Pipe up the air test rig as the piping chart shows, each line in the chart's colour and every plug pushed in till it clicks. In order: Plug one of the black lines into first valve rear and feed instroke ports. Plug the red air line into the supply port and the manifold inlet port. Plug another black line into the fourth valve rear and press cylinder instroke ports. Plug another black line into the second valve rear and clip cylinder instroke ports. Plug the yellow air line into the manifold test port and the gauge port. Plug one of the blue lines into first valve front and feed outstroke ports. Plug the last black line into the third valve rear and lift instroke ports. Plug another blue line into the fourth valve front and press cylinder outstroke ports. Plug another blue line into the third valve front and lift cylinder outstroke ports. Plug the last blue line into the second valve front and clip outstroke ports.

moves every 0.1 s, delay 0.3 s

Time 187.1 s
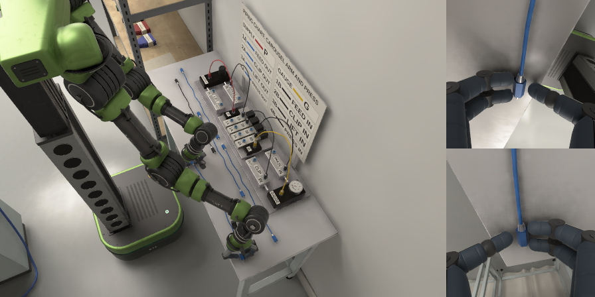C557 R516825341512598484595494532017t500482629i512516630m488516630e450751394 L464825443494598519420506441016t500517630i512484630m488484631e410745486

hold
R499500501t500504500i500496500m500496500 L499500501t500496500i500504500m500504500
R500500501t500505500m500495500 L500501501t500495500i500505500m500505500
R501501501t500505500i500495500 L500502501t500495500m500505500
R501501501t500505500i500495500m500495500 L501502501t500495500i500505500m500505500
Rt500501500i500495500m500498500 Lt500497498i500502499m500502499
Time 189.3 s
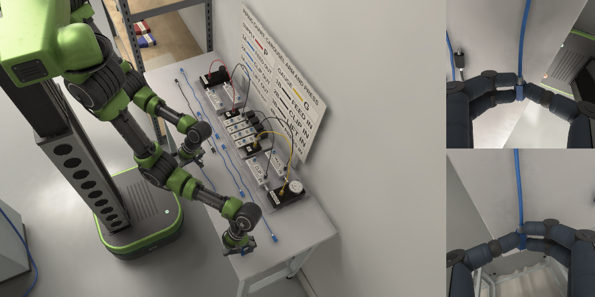C557 R516817343525596490593479531003t500491626i512511630m488512631e442755397 L465817442506596527421521442006t500511628i512488631m488488631e405748486

R498493506506500493500 L500491504500499495500t500492496i500508496m500508496
R496488513512501488500 L502483509499498490500
R494483523518501483500 L504477515497498486500t500491495i500509495m500509495
R492478536523500480500 L507473523495497482500
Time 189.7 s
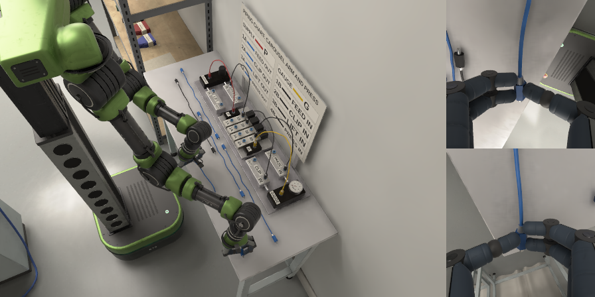C557 R516816343527596491592477531003t500491626i512511630m488512631e441755397 L465816442507596527421522442005t500511628i512488630m488488630e404748486

R490477548526499479500 L511471530494497480500t500490494i500510494m500510494
R490477560527498480500 L514472537494497479500i500511494
R490478568527497482500 L517474542493497479500t500489493i500510494
R490480573526496485500 L519477545493497479500t500489493i500511494
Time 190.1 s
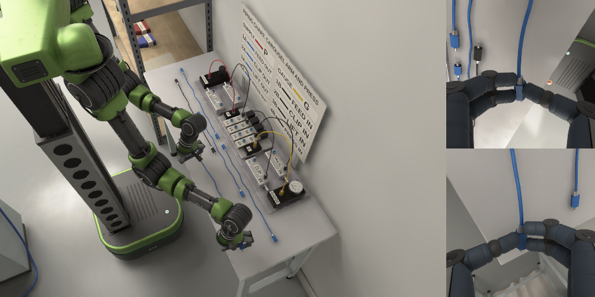C557 R515811351544590509586456524003t500491626i512511630m488512631e432758400 L468809446521595524427531439005t500510628i512488631m488488631e395754493

R490481575525495488500 L520479546492497480500t500488493m500511494
R490483577524495490500 L521481546492497481500
R490484578523494492500 L521483546492497482500t500488492i500512493m500512493
R491486579521494494500 L522485547492497482500
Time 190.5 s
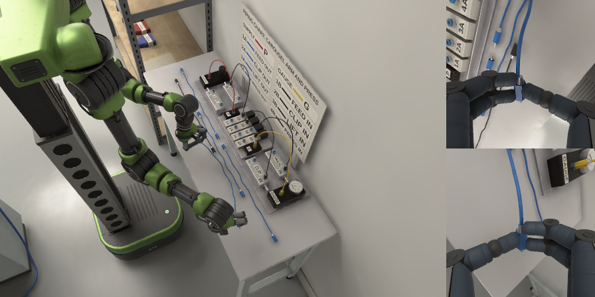C557 R512804373559574534575435510003t500491626i512511630m488512631e421761407 L474801459542589517438542434004t500509627i512488631m488488631e385759503

R491486579520494496500 L522486547491498483500t500488492i500513492m500513492
R492487579519493498500 L523488547491498483500
R492488579519493499500 L523489547490498484500t500487491i500514491m500514491
R493489579519493501500 L523490547490497484500
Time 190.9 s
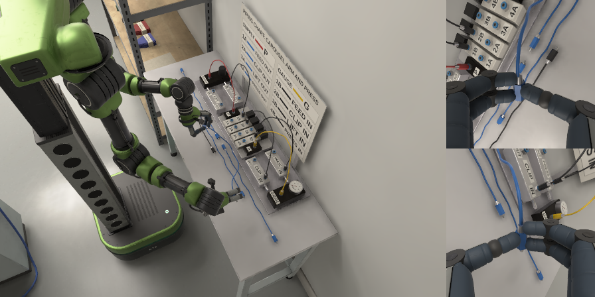C557 R510799398562558553569428498003t500491626i512511630m488512631e413762413 L482796474558581511449546428003t500508626i512488631m488488631e378761509

R493490580519493503500 L524490547489497484500
R494490580518493504500 L524491546489497484500t500486491i500515491m500515491
R494491580518493506500 L525493546489497484500
R495492580518494508500 L526494546488497484500
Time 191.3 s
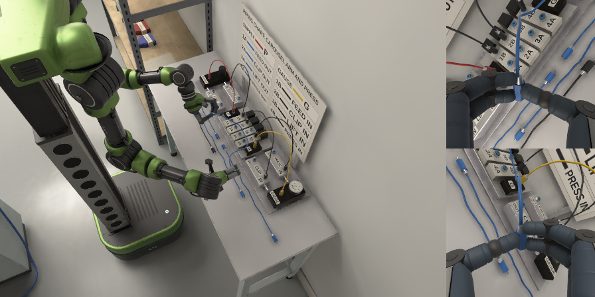C557 R507794427557544569570430487003t500491626i512511630m488512631e407762416 L491792490572569503460545421003t500508626i512488631m488488631e373761513

R496493580519494510500 L527495546487497483500
R497494580519494512500 L529496545485496482500
R498495580520494515500 L530497544484495482500
R501496578521495518500 L531499543482494481500
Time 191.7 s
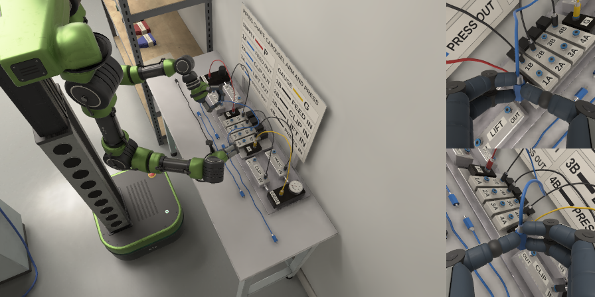C557 R506792449551535579575437480003t500491626i512511630m488512631e406762415 L498790503582558497468541415003t500508626i512488631m488488631e373761515

R503498575523496521500 L531501540481494480500
R506500566523498522500 L530504535480493479500
R507503556522499523500 L528505529481493480500
R507503540518500520500 L522506521484493484500
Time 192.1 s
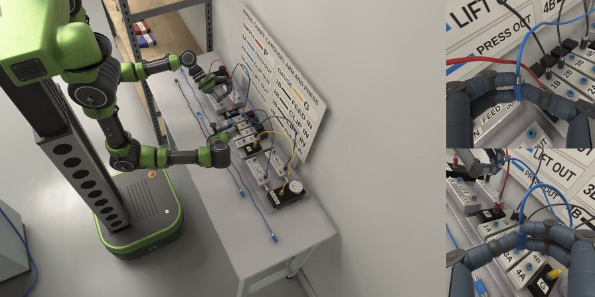C557 R506790475541523588585456472003t500491626i512511630m488512631e413762414 L509789517592539492480530407003t500508626i512488631m488488631e378761517

R506503527514501515500 L516504514488495488500
R503502514508501509500
L503501502497498496500
R499500502 L500499500499499498500
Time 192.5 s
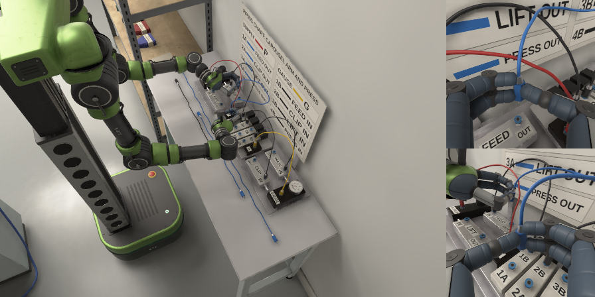C557 R508790492536512593593484466003t500491626i512511630m488512631e423761416 L518790526598518493491513401003t500508626i512488631m488488631e385759521

hold
hold
hold
hold
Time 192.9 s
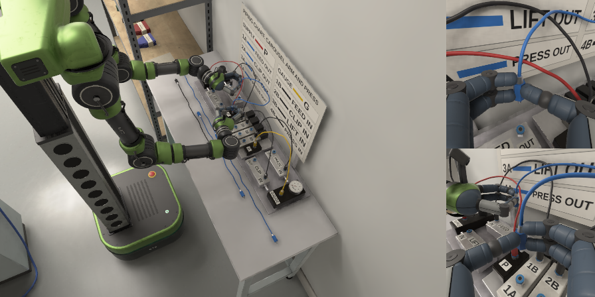C557 R509790495536509593593491465003t500491626i512511630m488512631e424761417 L520791527599513495494509401003t500508626i512488631m488488631e386759521

hold
hold
L499499499
hold
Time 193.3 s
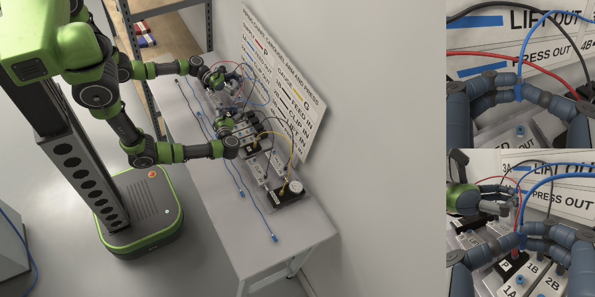C557 R509790495536509593593491465003t500491626i512511630m488512631e424761417 L520791527599513495494509401003t500508626i512488631m488488631e386759521

hold
R499507500501500500500 L498506500500500499500
R498515500 L497514500500500497500
R497525499502499500500 L496524500500500496500
R497530499502499499500 L495531500500500495500
R498531499 L496532500
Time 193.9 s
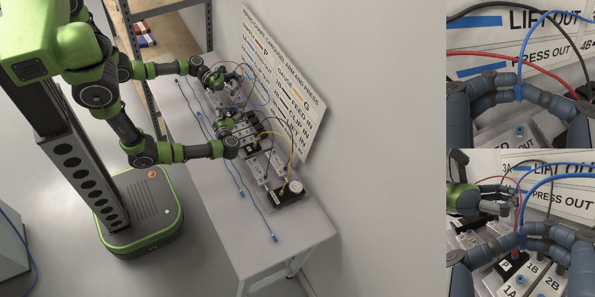C557 R509791495536508593593491465003t500491626i512511630m488512631e425761417 L520791527599513495494509401003t500508626i512488631m488488631e387759521

R498528500 L497529500
R499523500 L498523500
R499519500 L498519499
R498516499 L499515500
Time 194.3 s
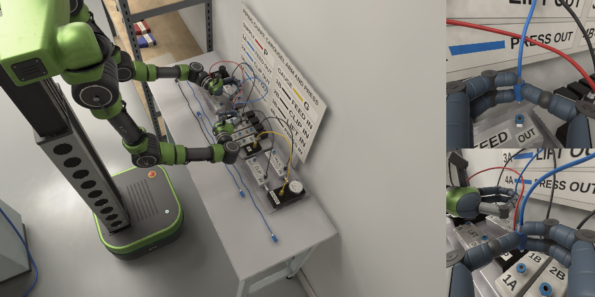C557 R508801494535506593593491465003t500491626i512511630m488512631e429760418 L519801527600508495494510401003t500508626i512488631m488488631e390758523

R499514499 L499514500
R499511499 L499512500
R499511499 L498511500
L498510500
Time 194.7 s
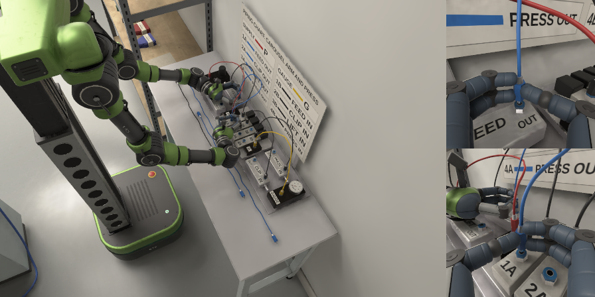C557 R508807494535506593593491465003t500491626i512511630m488512631e432759419 L519807527600507495494510401003t500508627i512488631m488488631e394756524

hold
hold
R499505499 Lt500485489i500516490m500516490
hold
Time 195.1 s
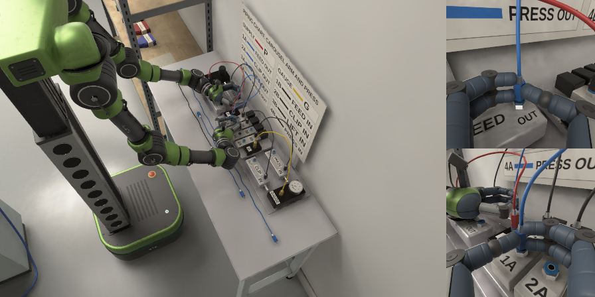C557 R508809494535505593593491465003t500491626i512511630m488511631e434759419 L518808527600507495494510401003t500508627i512488631m488488631e396755525

hold
hold
R499502499 L499501500
R499499499 L499498499
